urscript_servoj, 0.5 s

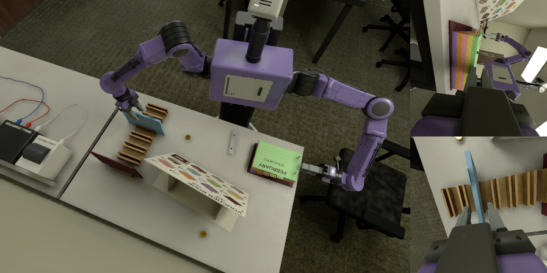R joints 153 -1 -61 121 58 -77 -140, 289 -481 156, 4 26 -96, 98 -17 -1, 41. L joints 119 75 17 88 42 -111 -8, 371 332 69, -16 -98 -7, -1 -7 100, 14. Torso joints 631. Base. Camera 775 -68 1048, -43 -8 -90, -19 98 1
servoj([2.6771, -0.0152, -1.0636, 2.1057, 1.0158, -1.3434, -2.4438]) # right
rq_move(144) # right
servoj([2.0822, 1.3008, 0.2887, 1.5391, 0.7255, -1.9365, -0.1483]) # left
rq_move(218) # left
set_torso([0.631])
set_base([0.000, 0.000, 0.0000])

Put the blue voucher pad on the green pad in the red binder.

servoj([2.6669, -0.0106, -1.0555, 2.1127, 1.0216, -1.3254, -2.4567]) # right
rq_move(253) # right
servoj([2.2722, 1.3585, 0.3380, 1.6762, 0.6522, -2.0074, -0.1305]) # left
set_base([0.000, 0.000, 0.0005])
